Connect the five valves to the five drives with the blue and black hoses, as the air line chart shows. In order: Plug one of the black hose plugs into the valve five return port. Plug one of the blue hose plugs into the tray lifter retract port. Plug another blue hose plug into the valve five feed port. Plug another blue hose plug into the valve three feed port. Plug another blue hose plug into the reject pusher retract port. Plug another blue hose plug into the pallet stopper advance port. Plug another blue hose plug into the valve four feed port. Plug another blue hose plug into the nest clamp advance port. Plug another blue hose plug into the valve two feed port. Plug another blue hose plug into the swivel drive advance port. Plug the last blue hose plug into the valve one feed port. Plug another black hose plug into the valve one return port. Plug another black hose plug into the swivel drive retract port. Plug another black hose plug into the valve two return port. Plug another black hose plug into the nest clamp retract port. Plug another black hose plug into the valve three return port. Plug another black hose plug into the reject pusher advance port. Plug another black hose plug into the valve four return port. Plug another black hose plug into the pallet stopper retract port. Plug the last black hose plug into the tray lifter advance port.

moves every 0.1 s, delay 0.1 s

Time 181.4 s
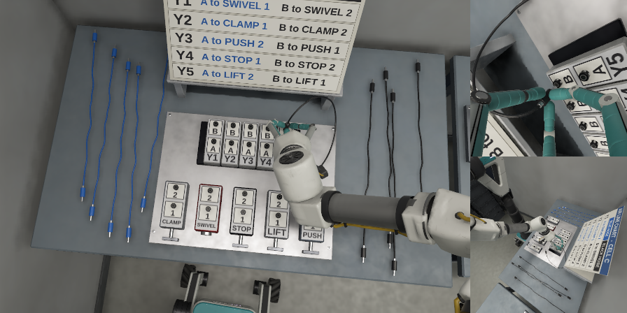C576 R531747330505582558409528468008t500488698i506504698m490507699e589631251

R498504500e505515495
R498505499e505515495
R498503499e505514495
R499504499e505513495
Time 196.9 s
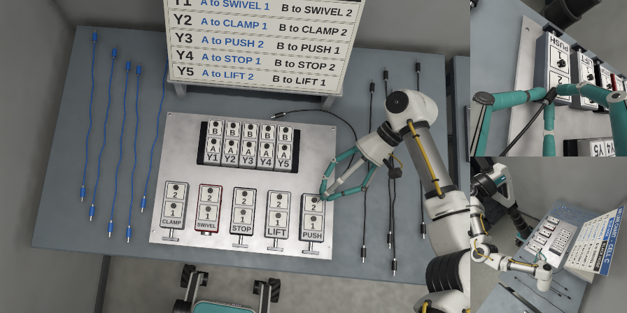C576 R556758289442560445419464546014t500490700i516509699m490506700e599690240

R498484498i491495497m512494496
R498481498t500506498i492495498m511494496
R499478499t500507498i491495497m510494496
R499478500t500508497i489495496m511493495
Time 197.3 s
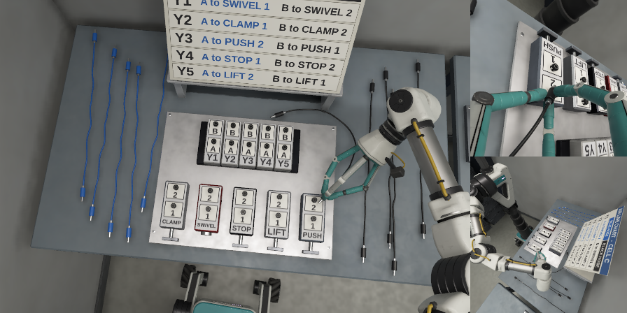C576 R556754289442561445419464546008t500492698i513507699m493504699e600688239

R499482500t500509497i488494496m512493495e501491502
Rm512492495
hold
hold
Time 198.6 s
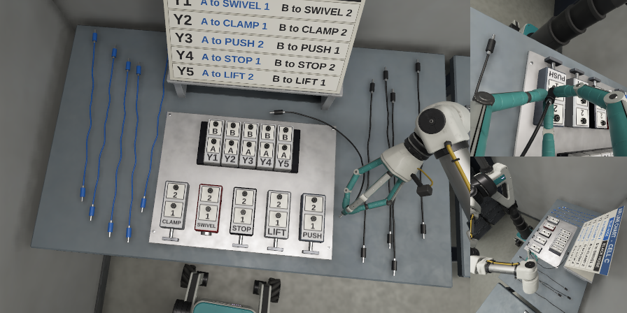C576 R567743277447568449416465542007t500492698i512507699m493504699e615681223

R527484464505498495500e523483460
R529486463505498496500
R530489462504499497500
R531492462504499497500
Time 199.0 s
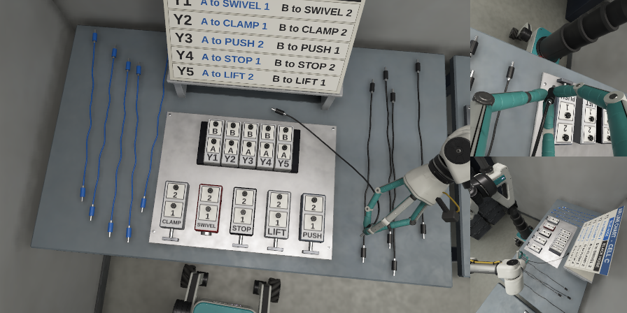C576 R577739266451574453414467538007t500492698i512507698m493504699e624675208

R531494463504499497500t500509497m514493494
R531495463504499496500
R530495463504499496500
R530494462503499496500
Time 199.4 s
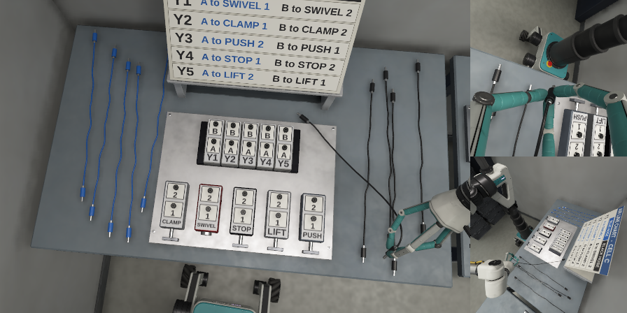C576 R588737253454578457412468536007t500493698i512507698m493504699e629671193

R530494462503498497500
R530494462503499497500
R527494464504499497500
R524494467504499497500
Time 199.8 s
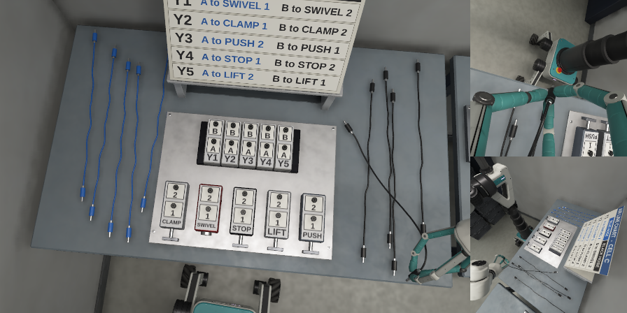C576 R600736241458581460411470533007t500493698i512507698m493504699e631666178

R519496474
R514497482502499498500
R507498490
hold
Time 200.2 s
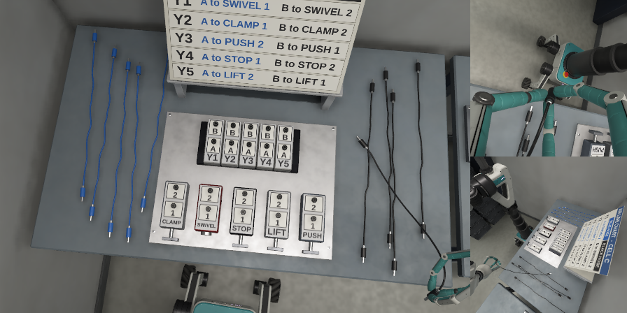C576 R607735232460584463409471531007t500493698i512507698m493504699e631662168

hold
hold
R494497507501500499500
R487495516502500498500
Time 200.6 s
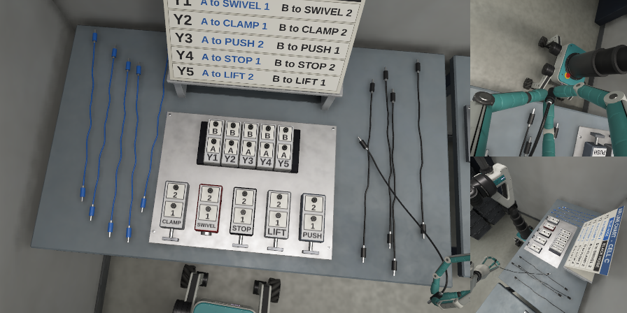C576 R608735231461584463409472531007t500493698i512507698m493504699e631661166

R478492527504500497500
R470491535505500496500
R466489539506499495500
R464489541507499495500e499505531
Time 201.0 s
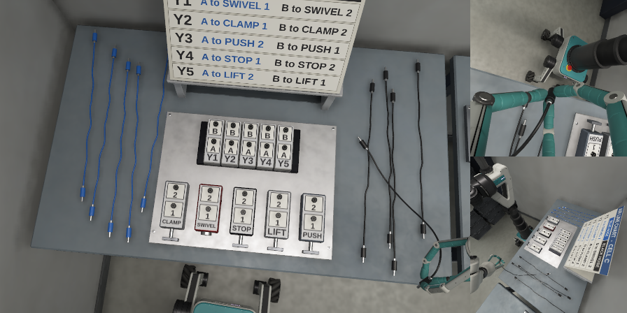C576 R601733241464587466408474530007t500493698i512507698m493504699e631663172

R464489542507499495500
R464490543507500495500
R463491543507500495500
R463491543507500495500
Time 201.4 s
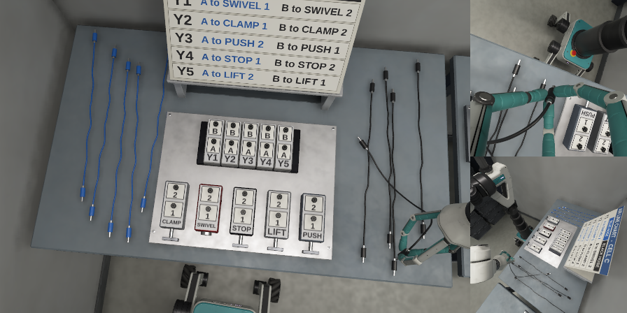C576 R590730256470592473406478527006t500493698i512507698m493504699e631665184

R463490542507499495500
R464491542507499495500e491505540
R464492542508499494500
R464495542509500494500
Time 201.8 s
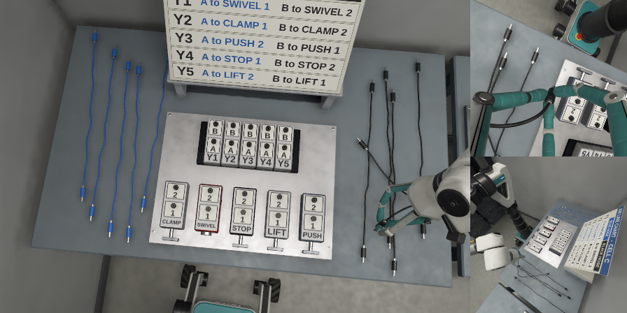C576 R578728271476595480405481524006t500493698i512507698m493504699e628668198

R463498542509500493500
R464502542510499492500
R463504542510499492500
R463505542511499492500
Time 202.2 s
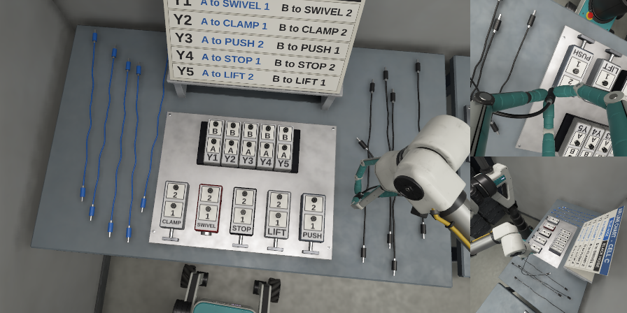C576 R567728286485598490403487522006t500493698i512507698m493504699e622670213

R462504541511499492500
R462504541511499492500
R462504541511499492500
R463505542511499492500
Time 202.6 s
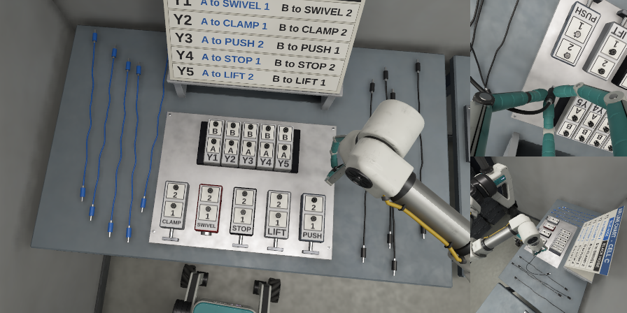C576 R555730302494600501402494519006t500493698i512507698m493504699e614673227

R463506542511499492500e471503534
R464507541511499492500
R465512539511499492500t500510496i485492494m515491493
R468517535510499493500t500512495i483491493m517490492
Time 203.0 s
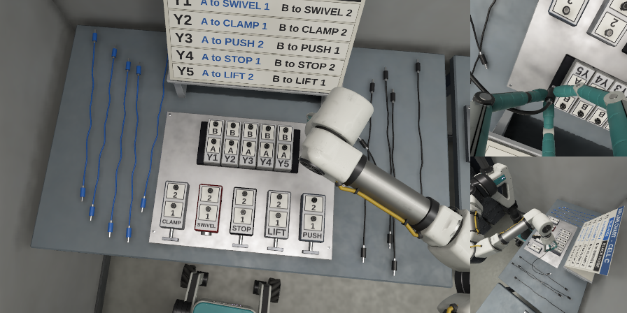C576 R543732317503599513402501518006t500493698i512507698m493504699e604674239

R471523531508499494500t500514495i481490492m519489491
R476524526507499495500t500511496i485491494m516491493
R481522520t500509497i487492495m514492494
R486516515504500498500t500508497i488493495m513493494
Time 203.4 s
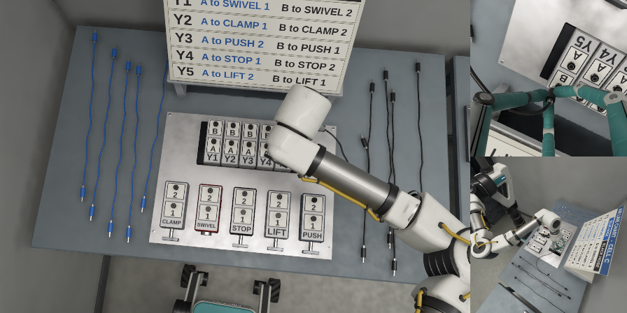C576 R535740328510597522402506517006t500493698i512507698m494504698e593678248

R491509508
R496504503502500499500
R498500500
hold
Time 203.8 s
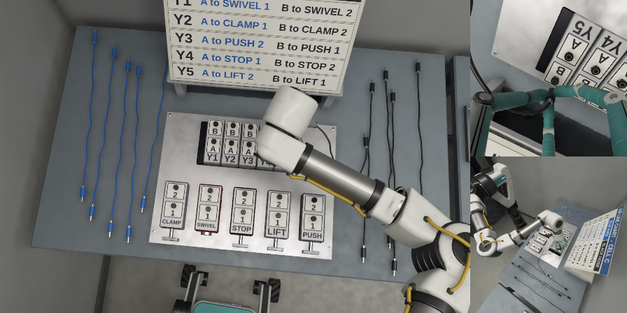C576 R532744332511596524402507517006t500493698i512507698m494504698e590680250

hold
hold
hold
hold
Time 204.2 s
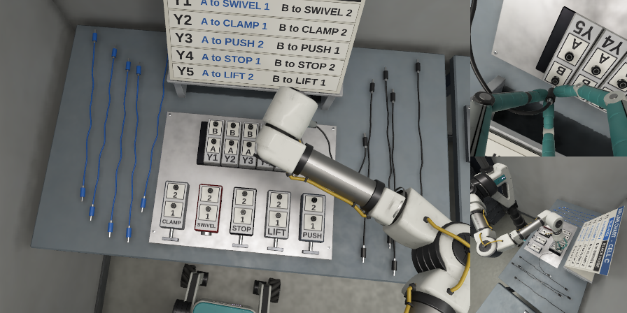C576 R532744332511596525402507517006t500493698i512507698m494504698e590680250

hold
hold
hold
hold
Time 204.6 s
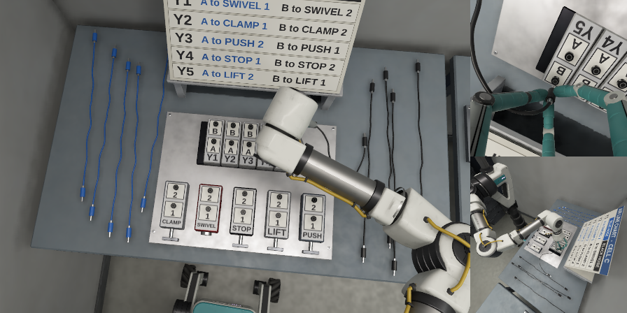C576 R532744332511596525402507517006t500493698i512507698m494504698e590680250

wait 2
R500502501497500501500
R500505502494500501500
R500507503
R499508501
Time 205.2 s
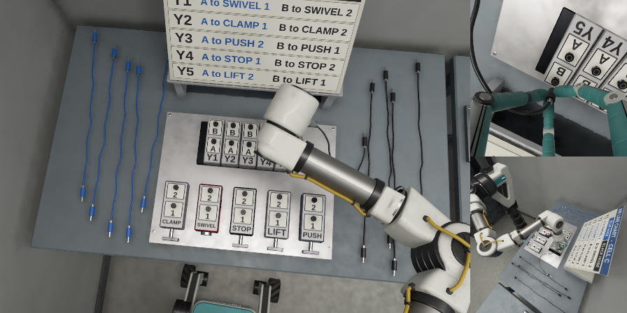C576 R532745332511597522402507517006t500493698i512507698m494504698e589680251

R499507499
R499505499
R499504499
R499503499
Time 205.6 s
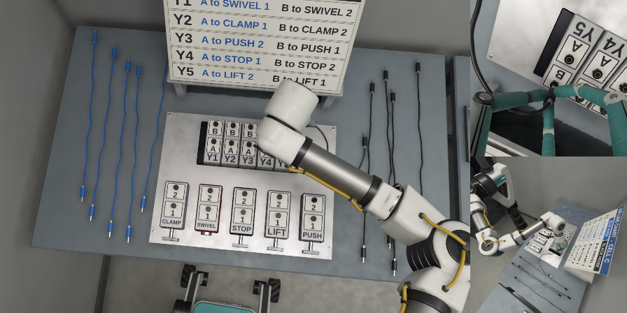C576 R532747332510598519402507517006t500493698i512507698m494504698e588681251

R499503499
R499502500
R499502500
hold
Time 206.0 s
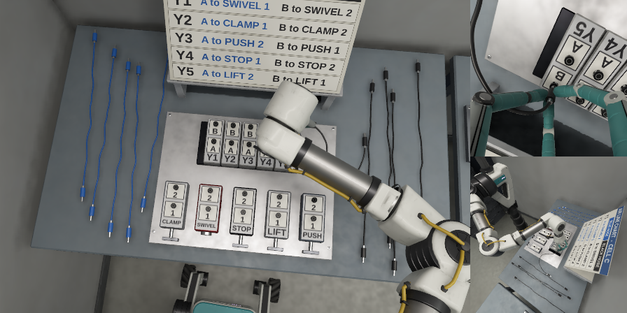C576 R532749332510598520402507517006t500493698i512507698m494504698e588682251

hold
hold
R499501499
R498502499
R498504499t500509497i486492495m514492494
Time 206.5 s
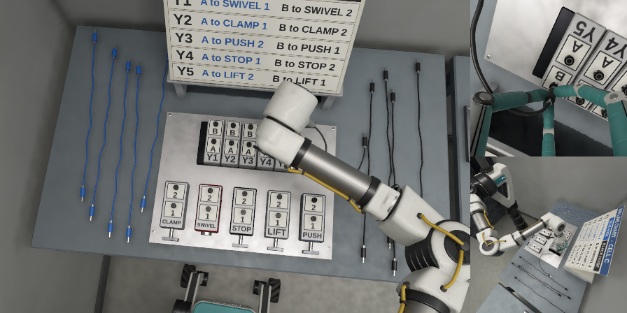C576 R532749332510598520402507517006t500493698i512507698m494504698e588682251

R498504499t500511496i484491494m516491493
Rt500513495i482490493m518490492
R499503499m519489492
Rt500513495m519489491
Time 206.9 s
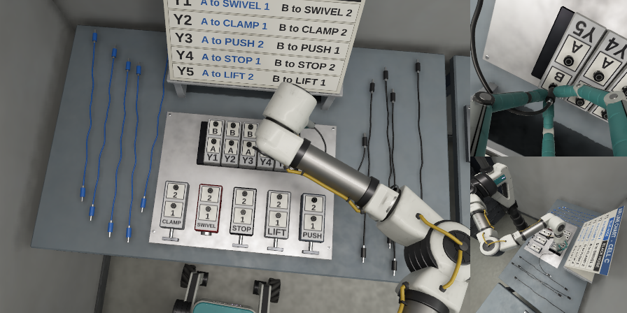C576 R532750332510597520402507517005t500493698i512507698m494503698e587683251

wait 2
R499502498
R499504498
R499504499
R499505499
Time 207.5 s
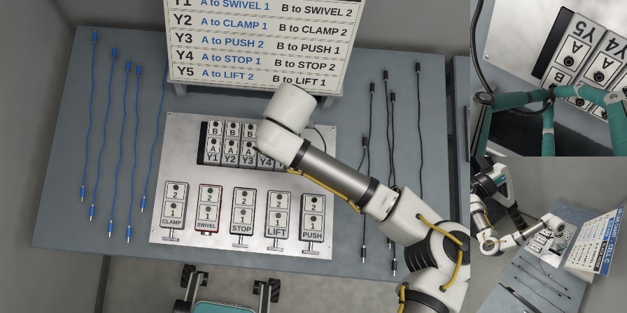C576 R532750332510597520402507517005t500493698i512507698m494503698e587683251

hold
hold
hold
R499505499
R499506499
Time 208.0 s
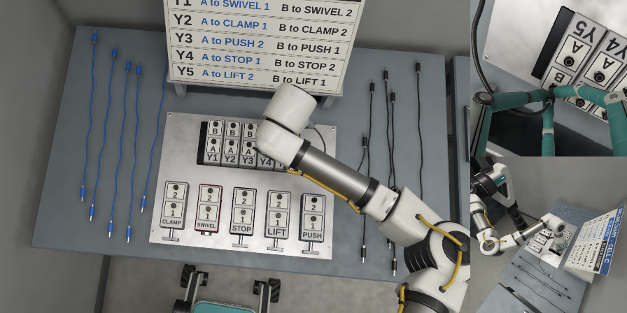C576 R532751332510597520402507517005t500493698i512507698m494503698e587683251

hold
R499506498
hold
hold
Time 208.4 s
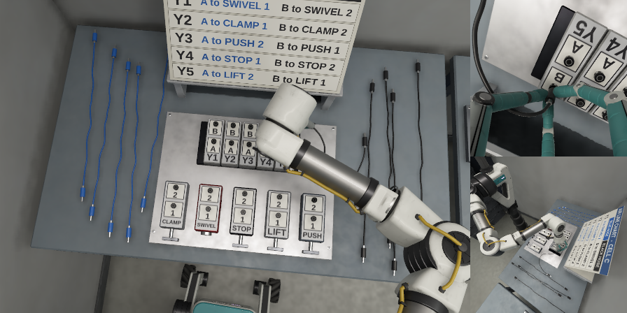C576 R532751333510597520402507517005t500493698i512507698m494503698e587683251

Rt500521491i472484487m529484485
R499506499t500528487i464479481m536480479
Rm537480478
R499507499t500528487i463479480
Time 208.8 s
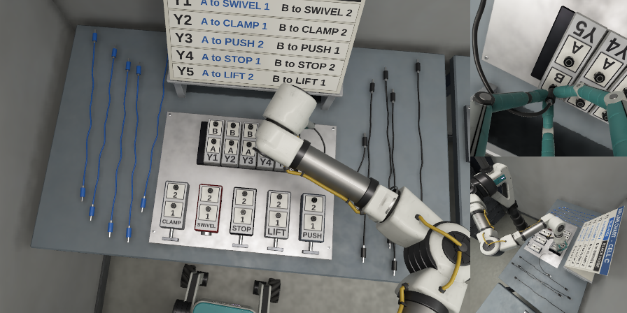C576 R532751332510597520402507517004t500494697i512507698m494502698e587683251

R499508499
hold
R500508499
hold
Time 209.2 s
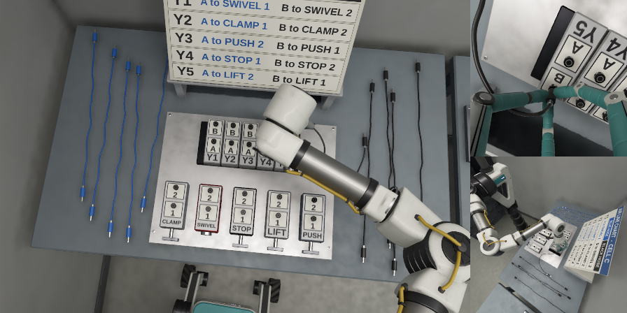C576 R532752332510597520402507517004t500494697i511507697m494502698e587684251

hold
hold
R499502499
R499499499
R499496499
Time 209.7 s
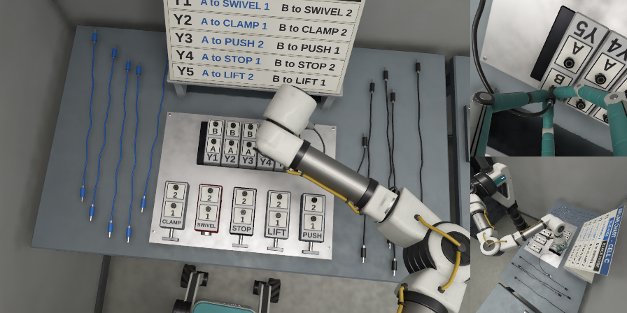C576 R532752332510597520402507517004t500494697i511507697m494502698e587684251

R499495499
R499495499t500524489i467480483m534481481
Rt500520492i473483487m528485485
R499495499t500523490i469481484m532482482
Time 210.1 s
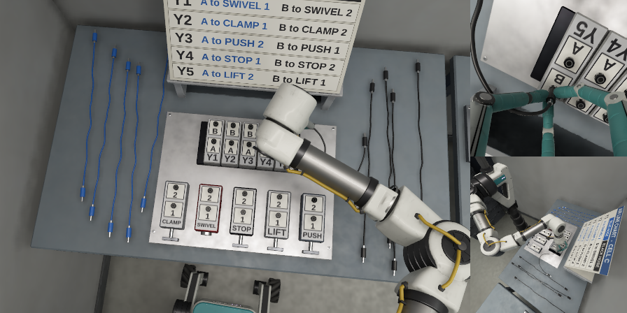C576 R532752332510598519402507517004t500494697i512507698m494503698e587684251

Rt500526488i465479481m535480479
Rt500527487i463478480m537479478
hold
R499496499t500524489i466480483m533482481
R499497499t500512495i479487491m519490490
R499498499t500494501i497498499m498502499
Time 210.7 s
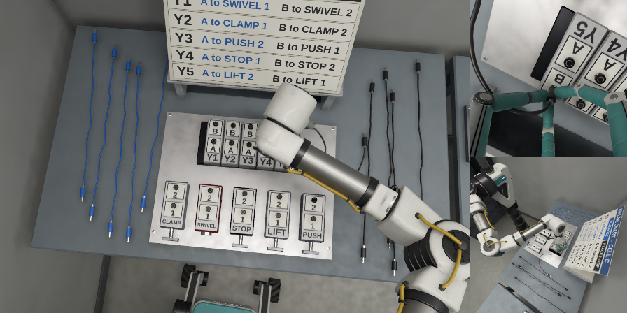C576 R532752332510598519402507517004t500494697i512507698m494503698e587683251

R499498499500500500500t500486502i506503501m488508501
Rt500485502i506503501m487508501
Ri506503501
R499501499t500498501i502501501m497502501
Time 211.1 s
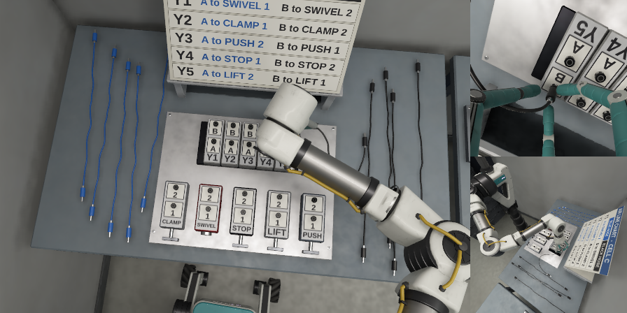C576 R533751333510598520402507517027t500479699i517510699m482510699e587683251

Rt500501500m501500500
R499497499t500501500m501500500
R499492499
R498486499t500499500
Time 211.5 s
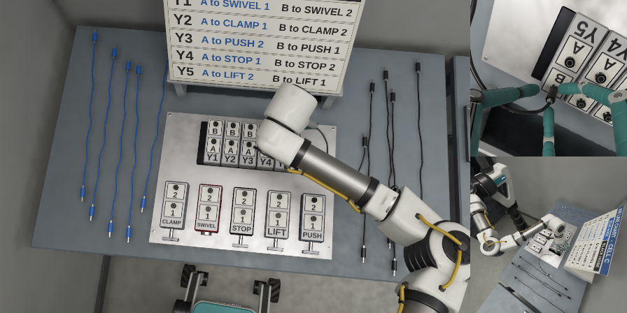C576 R533751333510598519402507517029t500479700i519511700m482511699e587683251

R498481497
R497475495e504487501
R497470493
R497472493
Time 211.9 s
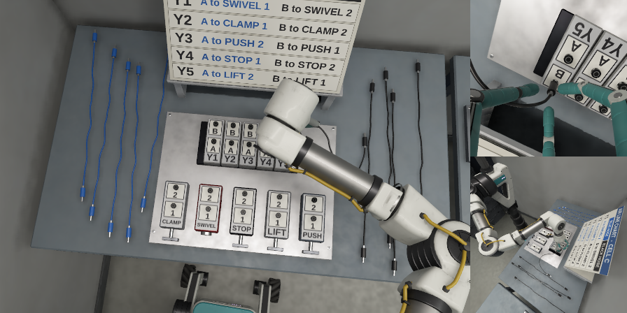C576 R532745332510598520402507517030t500479700i519511700m482511699e588681251

R498482495
hold
hold
hold
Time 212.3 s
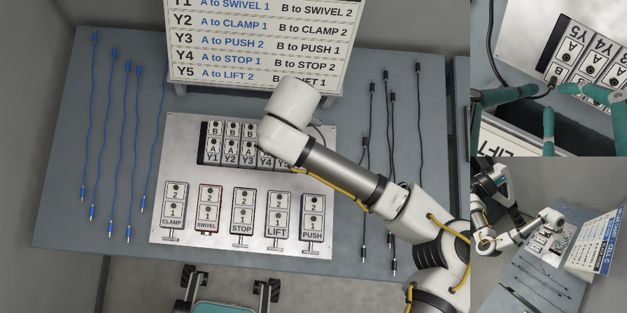C576 R532739330510598520402507517030t500478700i519511700m482511699e589677251

hold
hold
R499492492
R499485484
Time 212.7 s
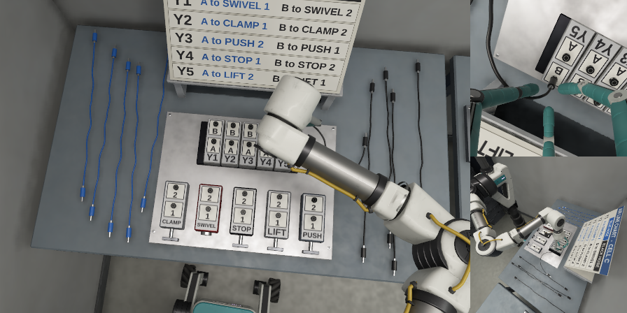C576 R532739330510598519402507517030t500478700i519511700m482511699e589677251

R499474474
R501467466500502501500
R508467460500505504500
R517473457500508506500
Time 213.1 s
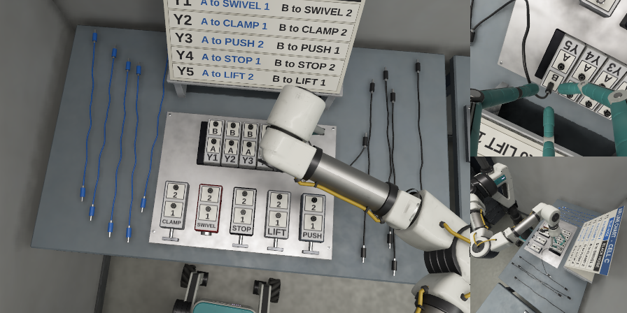C576 R532731322510598520402506518030t500478700i519511700m482511699e593675249

R525480455499510509500
R528485455499511510500
R527487458499512510500e539496455
R524489462499511509500
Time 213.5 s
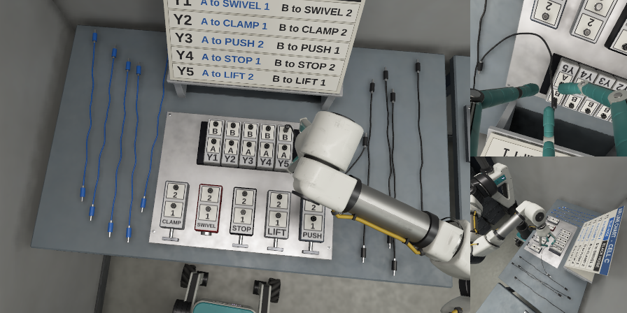C576 R540724307502598519404496529030t500478700i519510700m482511699e606674238

R518491470499509507500
R512493478499506505500
R506496487
hold
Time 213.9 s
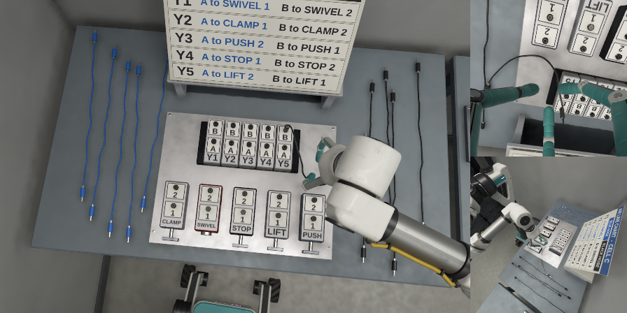C576 R546722297496598519409488539030t500478700i519510700m482511699e615673225

hold
hold
hold
R500496499
R500489498e500499496
